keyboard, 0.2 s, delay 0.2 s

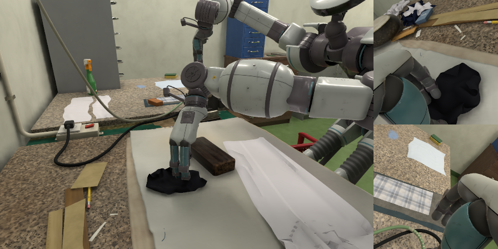R 56 169 1208, 1 100 -1, -7 1 100, 52, tips 22 21 153, 30 94 154, 6 94 154. L -13 367 589, 1 100 0, 23 0 97, 39, tips 21 -28 153, 30 -88 154, 6 -88 154. Camera 402, -1 37 93, 100 2 0

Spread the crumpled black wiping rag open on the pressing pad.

L> a1 f5 s1 x1
